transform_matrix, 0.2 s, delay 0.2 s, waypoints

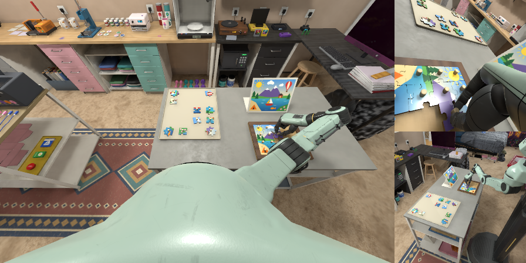R 526 -505 48, -3 4 -100, 71 71 1, 0, tips 19 40 148, 22 66 150, 8 53 79, -14 51 70. Base. Head 0 57. Camera 100 -18 723, 54 1 -84, 0 -100 -1
matrix: -0.705 0.709 -0.026 0.526 0.708 0.705 0.038 -0.505 0.045 0.008 -0.999 0.048; gripper: 0.000; thumb: 0.019 0.040 0.148; index: 0.022 0.066 0.150; middle: 0.008 0.053 0.079; ring: -0.014 0.051 0.070
base: 0.000 0.000 0.000
head: 0.000 1.000

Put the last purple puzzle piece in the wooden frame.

matrix: -0.709 0.705 -0.025 0.526 0.704 0.710 0.037 -0.505 0.044 0.009 -0.999 0.045; thumb: 0.019 0.045 0.147; index: 0.023 0.061 0.148
base: 0.000 0.000 -0.001
